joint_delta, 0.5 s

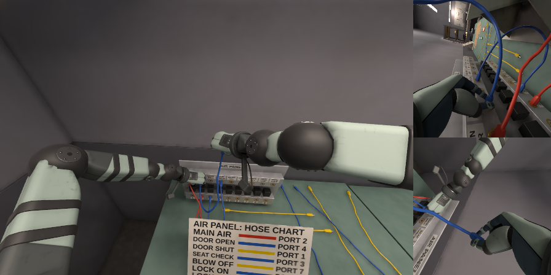R joints 148 26 67 118 43 6 -69, 490 -9 1305, 64 -14 -76, 37 92 14, 3, tips 13 29 105, 13 50 106, 6 38 52, -8 36 47. L joints 117 30 30 101 -10 -6 -111, 552 83 1036, 46 -11 -88, -3 99 -14, 3, tips 14 -27 105, 14 -47 105, 5 -38 53, -8 -36 47. Torso joints 848. Base. Camera 139 10 1598, 81 9 -58, 11 -99 0

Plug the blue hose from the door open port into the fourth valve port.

R496499498495498500496497t501510497i502489496m500500500r500500500 L491494503475497489502497t501471487i505527485m500500500r500501501 B500500500
